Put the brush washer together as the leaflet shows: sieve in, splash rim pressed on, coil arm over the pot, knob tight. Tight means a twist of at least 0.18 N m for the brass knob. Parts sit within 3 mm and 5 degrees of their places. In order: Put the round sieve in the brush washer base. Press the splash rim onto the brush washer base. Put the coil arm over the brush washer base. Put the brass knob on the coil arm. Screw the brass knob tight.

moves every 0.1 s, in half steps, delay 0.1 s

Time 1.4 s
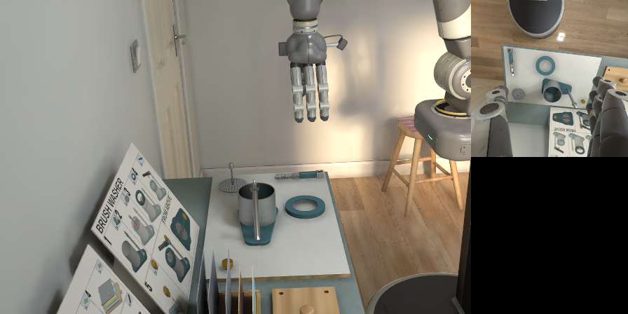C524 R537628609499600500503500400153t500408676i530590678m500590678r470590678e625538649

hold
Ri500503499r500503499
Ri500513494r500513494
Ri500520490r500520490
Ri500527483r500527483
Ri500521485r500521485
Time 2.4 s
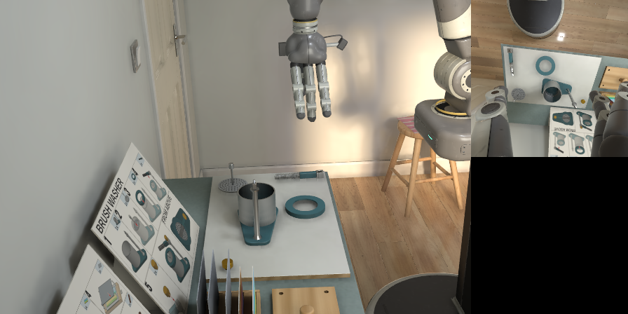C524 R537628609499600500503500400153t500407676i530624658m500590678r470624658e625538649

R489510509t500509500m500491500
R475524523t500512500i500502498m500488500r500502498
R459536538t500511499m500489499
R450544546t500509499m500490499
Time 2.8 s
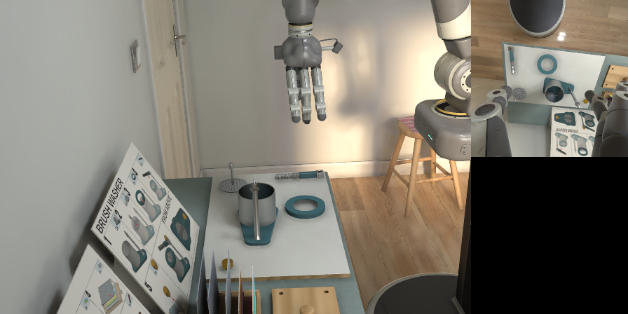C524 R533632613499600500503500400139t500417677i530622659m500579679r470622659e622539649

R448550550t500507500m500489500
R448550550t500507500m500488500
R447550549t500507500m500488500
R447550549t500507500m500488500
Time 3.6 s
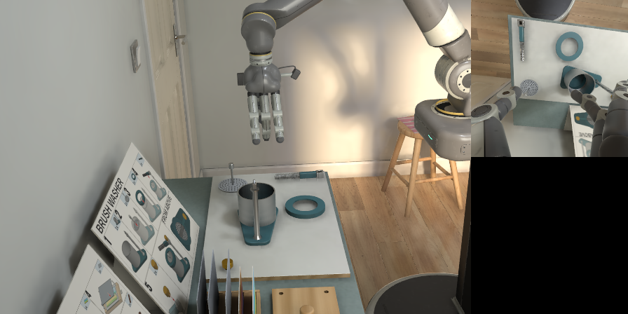C524 R509654634500600500503500400092t500435676i530622660m500550678r470622660e600548653

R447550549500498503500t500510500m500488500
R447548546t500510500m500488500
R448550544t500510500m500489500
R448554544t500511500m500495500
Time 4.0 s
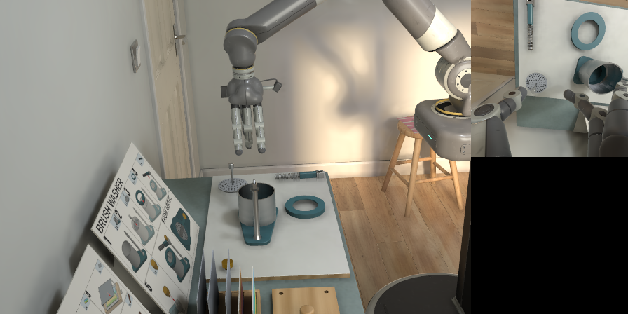C524 R497665645500600499504500400067t500446676i530622660m500536678r470622660e588556656

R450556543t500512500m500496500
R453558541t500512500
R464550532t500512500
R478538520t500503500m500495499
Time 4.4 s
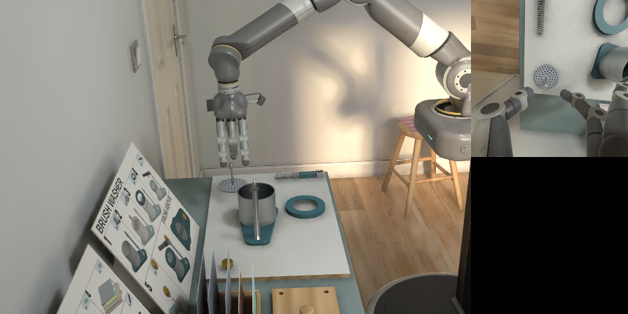C524 R486678654500600499504499400049t500459676i530622660m500531678r470622660e577567660

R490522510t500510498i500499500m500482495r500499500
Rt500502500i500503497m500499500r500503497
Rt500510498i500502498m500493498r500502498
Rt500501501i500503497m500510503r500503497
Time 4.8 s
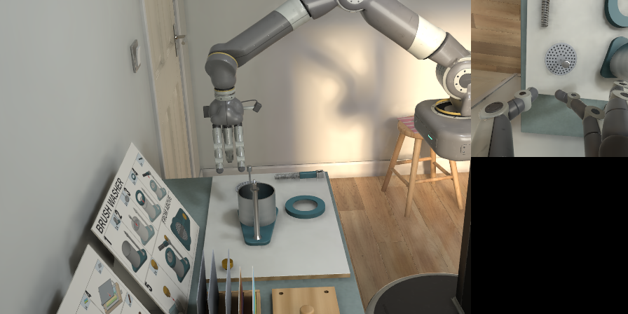C524 R484682656499600500504500400033t500466675i530619662m500522676r470619662e573571661

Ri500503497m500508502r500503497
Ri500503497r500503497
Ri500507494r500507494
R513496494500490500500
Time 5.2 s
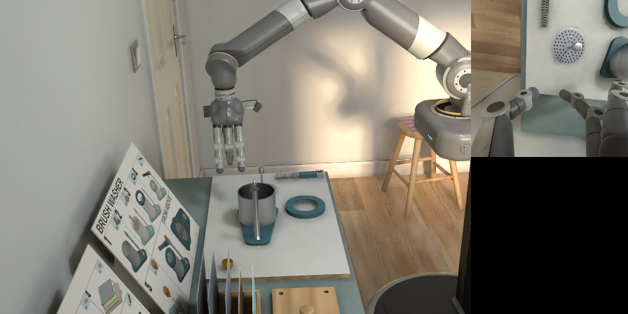C524 R484682656499600500504500400039t500467676i530617663m500530678r470617663e574571661

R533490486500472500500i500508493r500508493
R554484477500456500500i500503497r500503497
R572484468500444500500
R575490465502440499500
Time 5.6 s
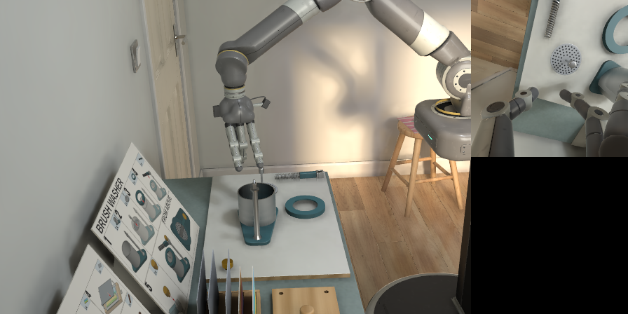C524 R493680652499600499530500404040t500467676i530624657m500530678r470624657e578565662

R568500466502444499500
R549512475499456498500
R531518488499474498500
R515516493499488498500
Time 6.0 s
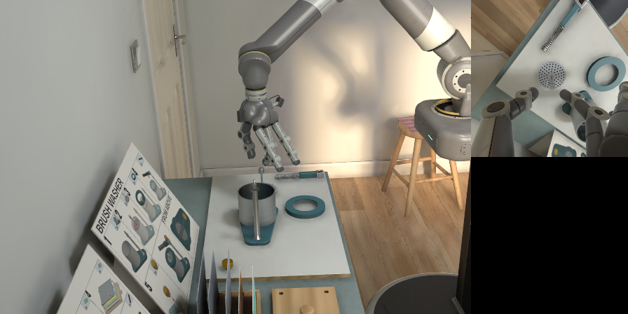C524 R506681646499600499563500423040t500467676i530624657m500530678r470624657e587557663

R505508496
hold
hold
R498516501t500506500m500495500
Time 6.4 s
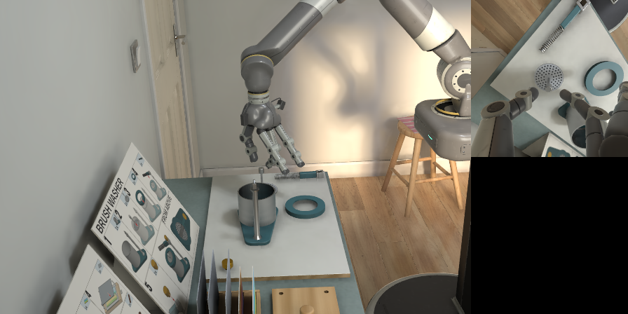C524 R507682645499600499566500425040t500467676i530624657m500530678r470624657e587557663

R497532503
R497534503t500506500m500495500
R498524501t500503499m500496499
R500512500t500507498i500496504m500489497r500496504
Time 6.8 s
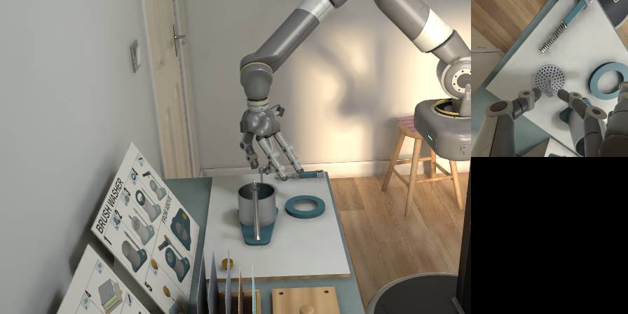C524 R507688645500600499566499425029t500473676i530624657m500525678r470624657e584560663

Rt500503499i500500501m500496499r500500501
Rt500500501i500501499m500502501r500501499
Rt500502501m500500502
Rt500503501m500497501
Rt500505500
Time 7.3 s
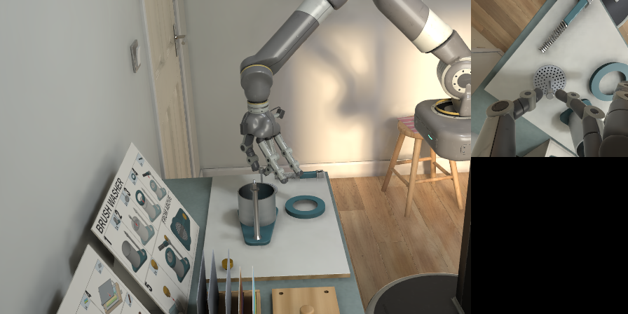C524 R507689645500600499566500425023t500475676i530623659m500522678r470622659e584561663

Rt500505500m500495500
Rt500505500m500495500
Rt500505500m500494500
Rt500503499i500502498m500495498
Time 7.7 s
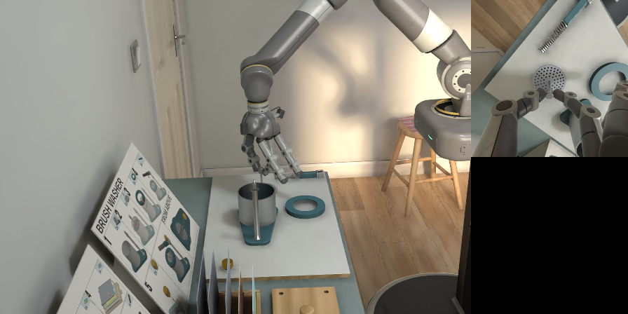C524 R507689645500600499566500425012t500481676i530622660m500517679r470622660e584560663

Rt500508497i500499500m500487494r500499500
Rt500513494i500496504m500479490r500495504
Rt500514494i500493505m500478490r500493506
R500498500t500515494i500493505m500477490r500494504
R500488500t500514494i500492506r500495503
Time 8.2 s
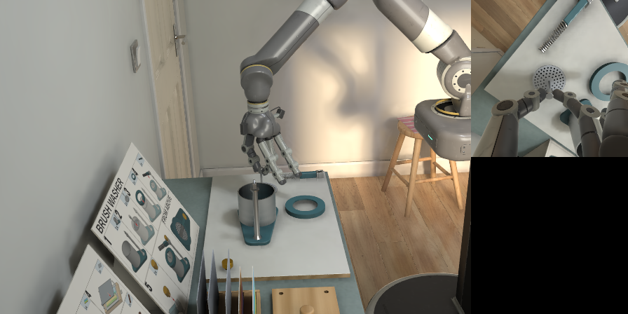C524 R507689645500600499566499425010t500482676i530616664m500515678r470614666e584561663

R500474500i500492505r500496503
R500458497i500494504r500492505
R499450493500498500500r500494504
R501456492i500496502r500498501
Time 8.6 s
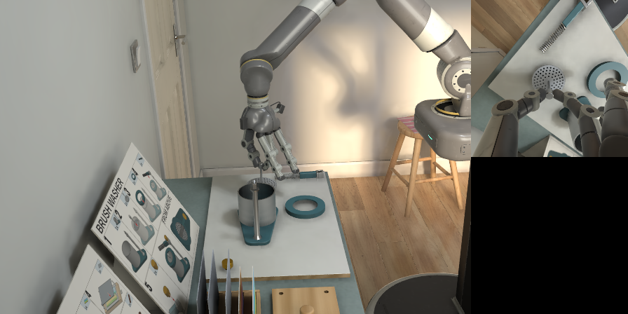C524 R507684645499600499566500425010t500482676i530606671m500515678r470608670e586558663

R501468492i500497502r500498501
R499482496
R499494498i500497501r500497501
Ri500499500r500497501
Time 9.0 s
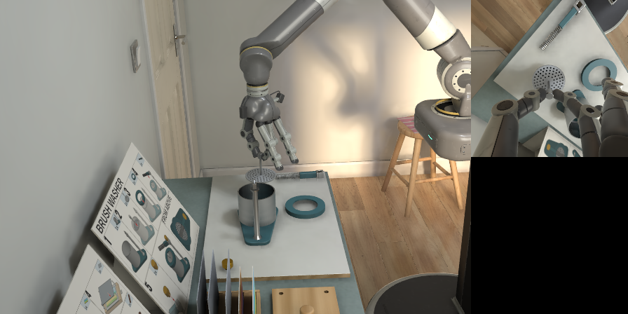C524 R507677643499600499566500425010t500482676i530604673m500515678r470604673e589556662

Ri500499500r500497501
R502496499i500497501r500495502
R501478494499498498500
R499456483i500496502r500495502
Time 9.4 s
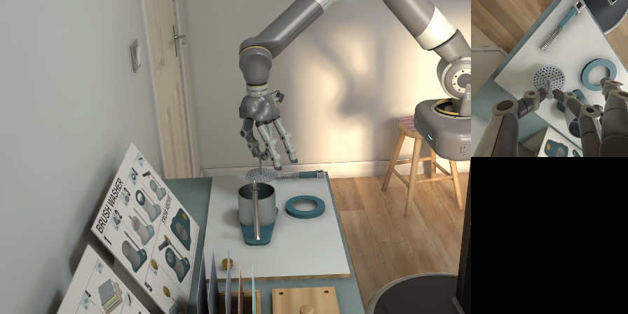C524 R507676643500600499566500425010t500482676i530600674m500515678r470599674e589556662

R496444460497496497500i500496502
R492444437496492495500
R489456424495490494500
R487466418495490494500
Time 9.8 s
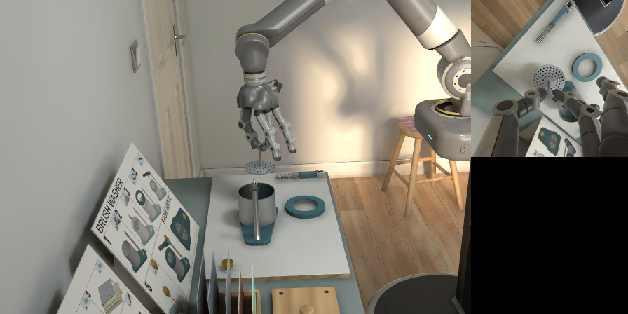C524 R506665635502600497569496428010t500482675i530596676m500515678r470595676e591554660

R486476413495490494500
R488486412495490494500
R490500418493490495500
R492510429493492495500
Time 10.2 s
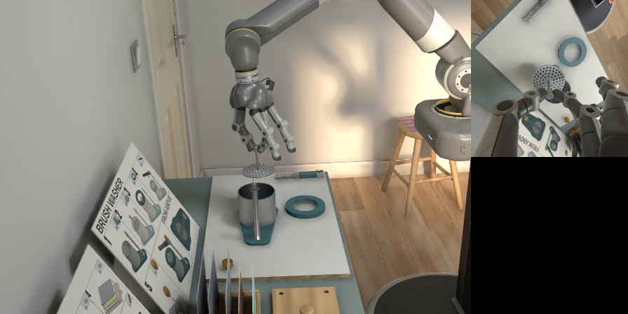C524 R503659615507600493574490434010t500482675i530595676m500515678r470594676e585559654

R495518453495496497500
R497522474497498500500
R498514491
hold
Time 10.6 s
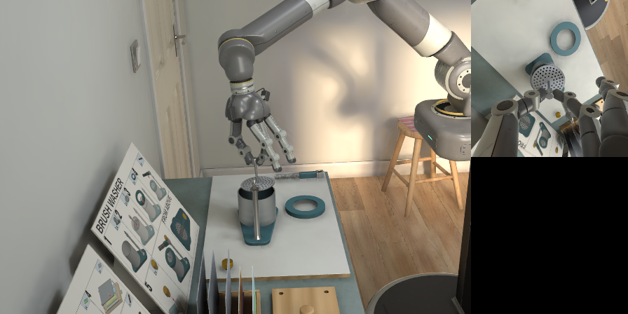C524 R502663604510599491577486437010t500483675i530595676m500515678r470594676e580564650

hold
hold
R498506501499500498500
R497514503
R497518503
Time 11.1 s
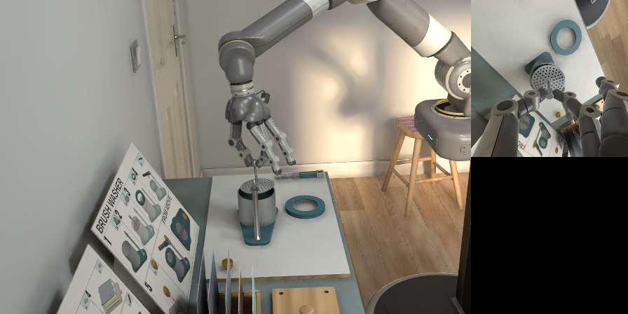C524 R501664604510599490577486437010t500483675i530595676m500515678r470594676e579565650

R498518501
R500522500503498503500
R500526500504498505500
R505534496506500508500
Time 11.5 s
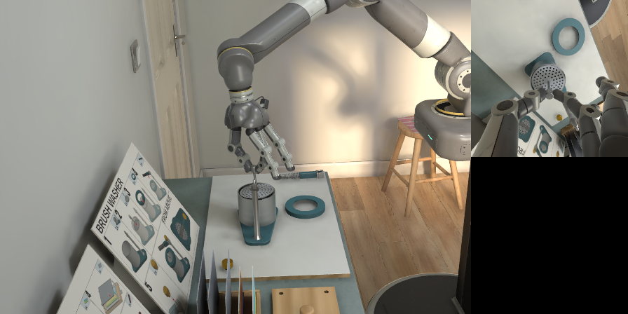C524 R501669604510599491577487438010t500483675i530595676m500515678r470594676e578566650

R508542494508502509500
R506540495506500508500
R504532499505500506500
R503520500
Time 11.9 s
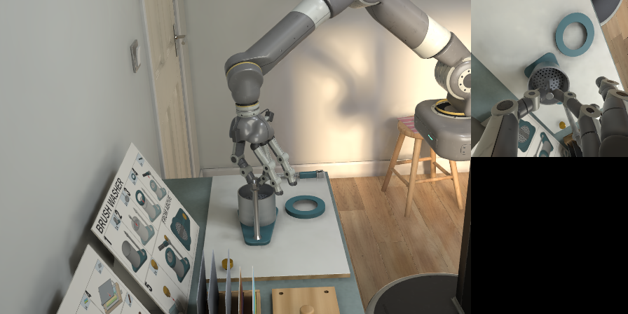C524 R502677603504600496578494437010t500483675i530595676m500515678r470594676e578566647

R500510500501500502500t500510496m500483493
Rt500504499m500494498
Rt500499500m500501500
R500498500t500498500m500502500
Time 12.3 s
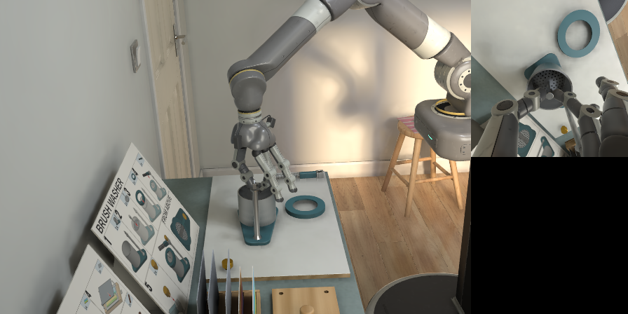C524 R502681603503600497577496437010t500482676i530595676m500516678r470594676e578567646

Rt500497500m500502500
Rt500496500m500503500
Rt500490500i500514492m500510500r500514493
Ri500520488r500517491
Rt500494500i500520488r500517490
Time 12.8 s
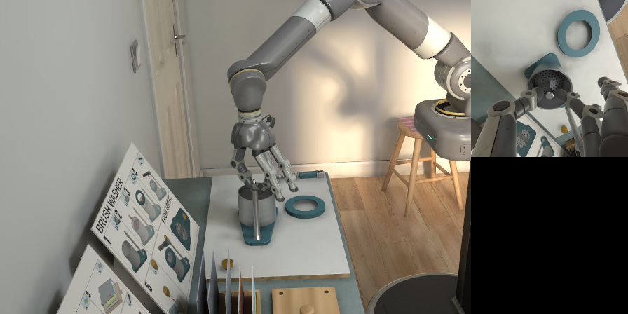C524 R502680603503600497578496437026t500475676i530602673m500524679r470602673e578567646

Ri500514490r500516489
Ri500510492m500500499r500513490
R507486502i500507494r500509493
R515466506r500505496
